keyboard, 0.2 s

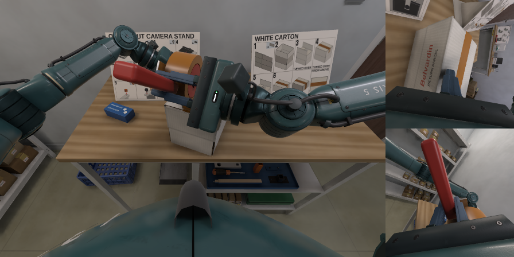R -57 164 255, -92 0 39, 25 -75 61, 22. L -31 304 483, 75 66 6, 65 -71 -27, 0. Base. Head 0 48. Camera 1357, 0 74 67, 100 0 0

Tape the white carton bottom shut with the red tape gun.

R> a1 s4 x22
